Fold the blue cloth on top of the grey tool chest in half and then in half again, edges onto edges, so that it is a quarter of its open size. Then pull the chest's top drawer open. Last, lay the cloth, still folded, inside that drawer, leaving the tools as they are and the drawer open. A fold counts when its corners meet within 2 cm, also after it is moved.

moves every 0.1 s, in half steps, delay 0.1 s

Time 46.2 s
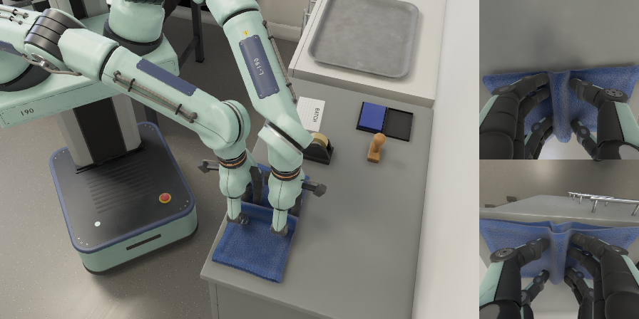C552 R503731400518598497532497595037t500471677i515531678m485528678e412639436 L525731393508600498468501405036t500529677i515472678m485470678e486623466

Rt500505500i500495500m500496500 Lt500495500i500505500m500504500
Rt500505500i500495500m500496500 Lt500495500i500505500m500504500
Rt500505500i500496500m500496500 Lt500495500i500505500m500504500
Rt500505500i500496500m500496500 Lt500495500i500505500m500504500
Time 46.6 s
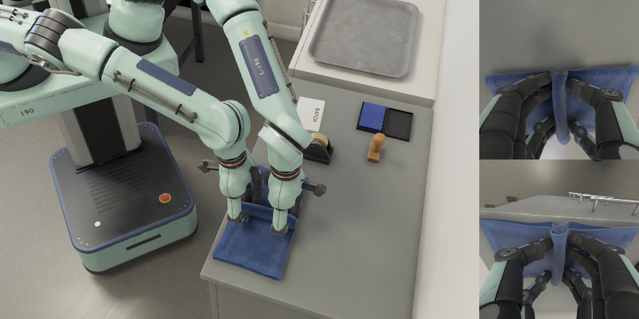C552 R503731400518598497532497595026t500476677i515526678m485524678e412639436 L525731393508600498468501405025t500524677i515477678m485475678e486623466

Rt500505500i500496500m500496500 Lt500495500i500505500m500504500
Rt500505500i500496500m500496500 Lt500495500i500505500m500504501
Rt500505500i500496500m500496500 Lt500495500i500505500m500504501
Rt500505500i500496500m500496500 Lt500495500i500505500m500504500
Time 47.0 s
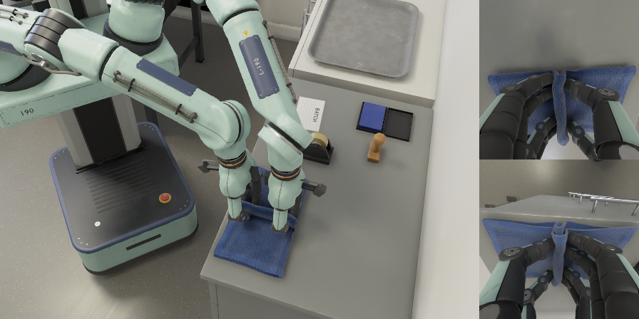C552 R503731400518598497532497595017t500482677i515522678m485520678e412639436 L525731393508600498468501405015t500518677i515482678m485479678e486623466

Rt500505500i500496500m500496500 Lt500495500i500506500m500505500
Rt500505500i500496500m500495500 Lt500494500i500506500m500506500
Rt500506500i500496501m500495500 Lt500494499i500507499
Rt500506500i500496501m500495500 Lt500498499i500508499m500506500
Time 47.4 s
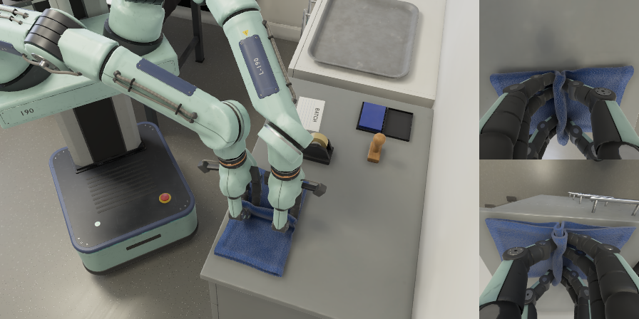C552 R503731400518598497532497595010t500486677i515519678m485516678e412639436 L525731393508600498468501405009t500515678i515485679m485483679e486623466

Rt500502499i500495500m500494499 Li500503499m500507500
Ri500494499m500493499 Lt500499499m500507499
Ri500493499m500492499 Lm500504499
Lt500487495i500511496m500509496
Ri500494500m500498499 Lt500476488i500520491m500517491
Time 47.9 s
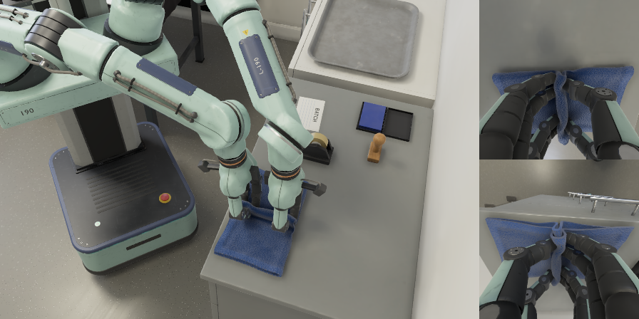C552 R503731401518598497532497595007t500485678i515516678m485514679e412639436 L525731393508600498468501405008t500517678i515487679m485487679e486623466

Rt500512495i500492497m500490496 Lt500466481i500528486m500525487
Rt500524489i500484493m500481492
Rt500534481i500476488m500473487
Rt500533481i500476488m500473486
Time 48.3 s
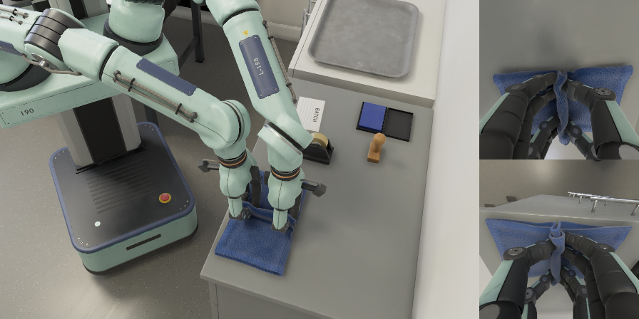C552 R503731400518598497532497595003t500487677i515513678m485512679e412639436 L525731393508600498468501405002t500514676i515489678m485489677e486623466

hold
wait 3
R498490501497500502500 L502488499497500500500
R498472501492500503500 L502470499493500500500
R499444498486500505500 L500442497487500502500
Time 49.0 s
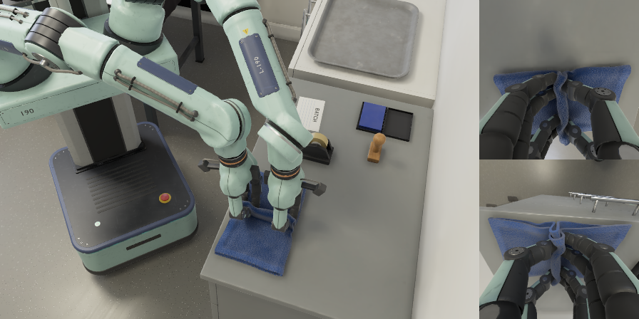C552 R503730400517598496532499595002t500488677i515512677m485511678e412639436 L525730393508600497468500405002t500514676i515489678m485489677e486622467

R497422492480502507500 L500422493482500506500e518450549
R495410486476502508500 L498410484477502509500e522452554
R494412477473502510500 L498410474474502509500e518458551
R489420461469502512500 L491416460470502510500e513466542
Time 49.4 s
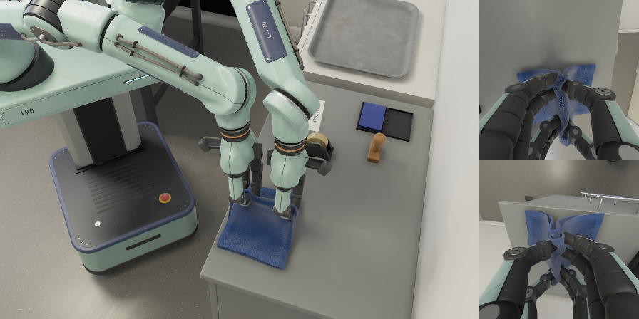C552 R503713398513597481532514594001t500488677i515512677m485511678e412630442 L525714390503599483468485407002t500514676i515489678m485489677e489613475

R483430446467502512500 L487428448468500511500e516478535
R477446435467502512500m500474487 L482442434467500512500
R474460427467500512500 L478454425465500513500
R471476422469500512500 L475470417467500512500i500525488
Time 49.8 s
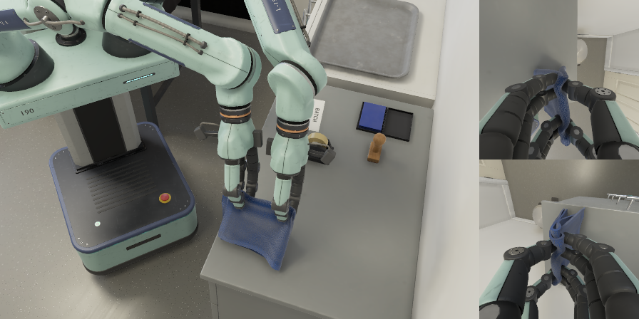C552 R498699385505591459531538587001t500488677i515511677m485511678e414626449 L521700378496592462469463412002t500514676i515490677m485490677e491608482

R469488416473500510500 L473484416471500508500
R468500412476500508500 L473494411475500506500
R467506410477500506500 L471500410476500508500
R468510412479500505500 L471504410477500506500
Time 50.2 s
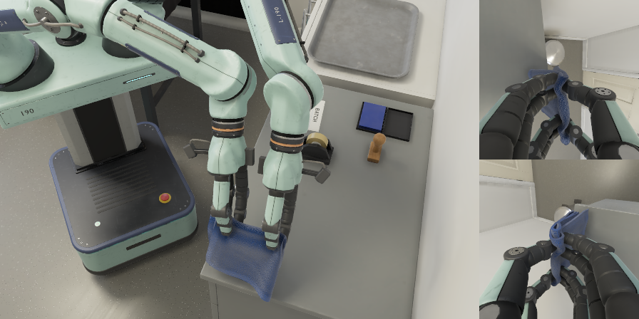C552 R492697367499582443527555579001t500488677i515511677m485511678e414627448 L514697359490583446472445421001t500514676i515490677m485490677e493614479

R469512413479500505500 L474508413477500506500
R472526424484500505500 L476522423484500505500
R478540439490500503500 L483536439488498504500
R485544459 L489538458
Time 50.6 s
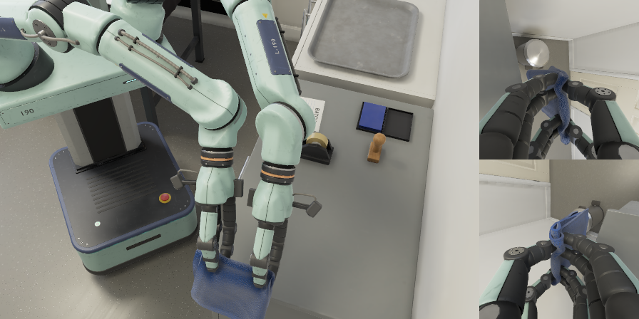C552 R486700350496574433525566571001t500488677i515511677m485511678e414632443 L508701342486576436475435428001t500514677i515490677m485490676e492625470

R490536475 L494530475
R493520490 L498514487
L501504494
hold
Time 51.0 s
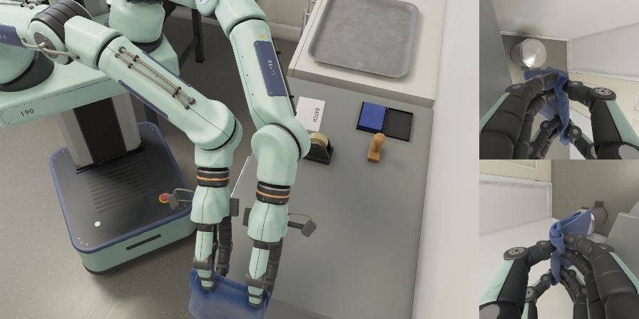C552 R484706345496573432525567570001t500488677i515511677m485511678e414637440 L506706337486574435476434429001t500514677i515490677m485490676e491633465

L503498500
hold
hold
hold
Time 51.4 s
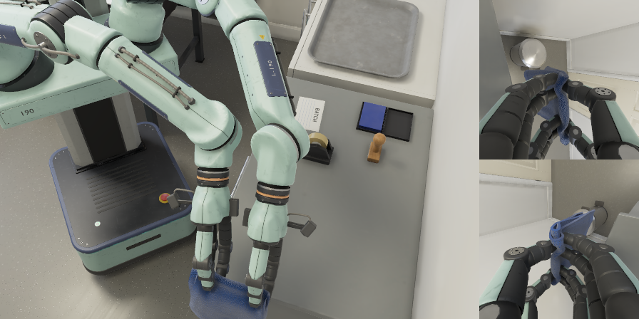C552 R484706345496573432525567570001t500488677i515511677m485511678e414637440 L506707337486574435476433430001t500514677i515490677m485490676e491633465

hold
hold
hold
hold
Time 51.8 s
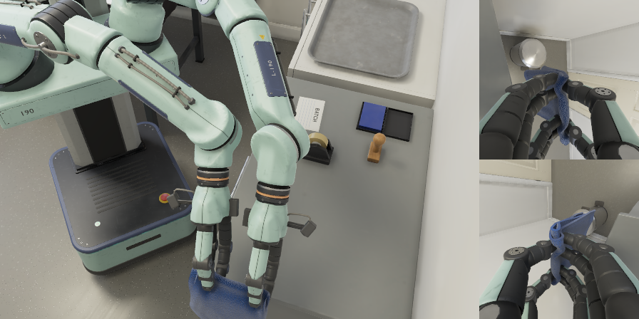C552 R484706345496573432525567570001t500488677i515511677m485511678e414637440 L506707337486574435476433430001t500514677i515490677m485490676e491633465

R502522506 L505516506
R504542512501500502500 L507538513
R508564524500502503500 L511560522
R510574535500502503500 L515570534
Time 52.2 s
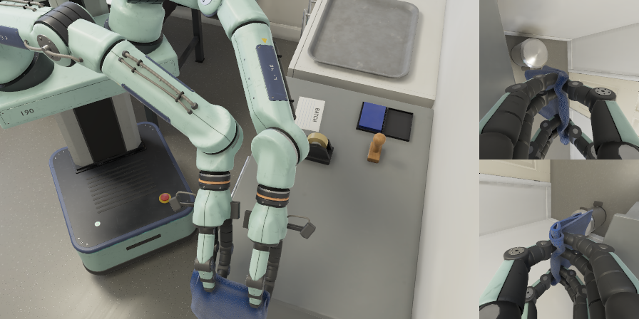C552 R485711347496573432525567570001t500488677i515511677m485511678e415639440 L507712339486574434476433430001t500514677i515490677m485490676e492633466

R516574553 L519568550
R520562565 L525556566
R525544578 L530538575e555492559
R528528583 L533522583
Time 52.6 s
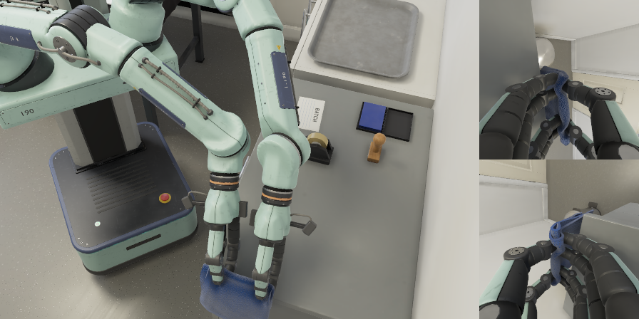C552 R489725358495573432525567570001t500488677i515511677m485511678e419643445 L511726350486574434476433430001t500514677i515490677m485490676e500634472

R529518588 L532512585
R527512589 L532504588
R527506589 L532502588
R527502589 L533500587
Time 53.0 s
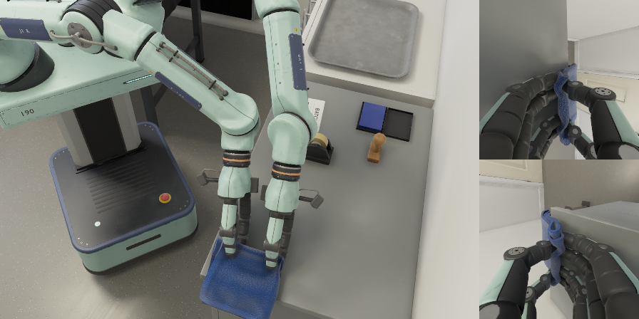C552 R495728376495573432524567570001t500488677i515511677m485511678e424642456 L517728368486574434476433430001t500514677i515490677m485490676e510630486

R527500582 L531498581
R523500572 L527496572
R517502554 L520498555
R511502536 L515498538
